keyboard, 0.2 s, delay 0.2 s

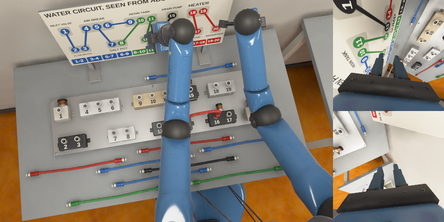R 320 946 520, 36 84 41, -16 -37 91, 29. L -57 947 458, -47 84 27, 15 38 -92, 29. Base. Camera 1361, 0 98 21, 100 0 0

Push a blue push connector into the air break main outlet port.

R> f18 w1 L> f18
